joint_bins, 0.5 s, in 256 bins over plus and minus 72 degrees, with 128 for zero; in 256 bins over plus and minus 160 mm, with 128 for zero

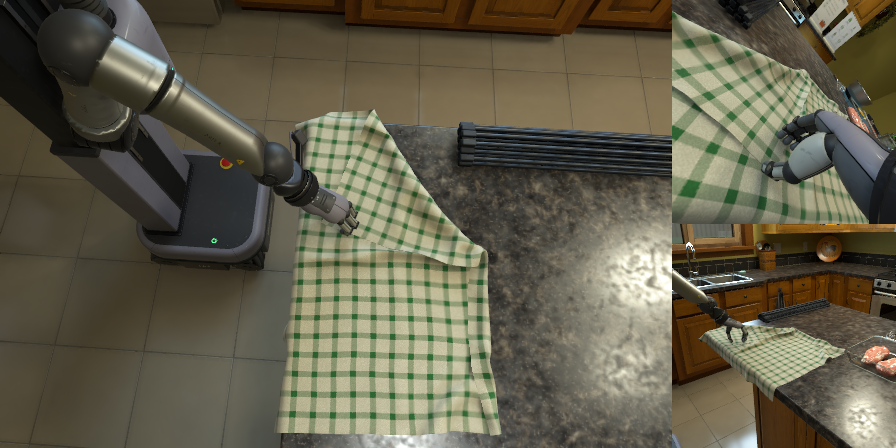R joints 164 8 -15 117 -27 -7 28, 495 -278 932, 4 3 -100, 94 -34 2, 36, tips 13 15 104, 18 64 105, 4 64 105, -10 64 102. Torso joints 660. Camera 519 -581 1767, -2 32 -95, 100 7 0

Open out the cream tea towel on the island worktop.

126 128 128 129 128 130 128 115 128 128 128 128 128 128 128 128 128 128 128 128 128
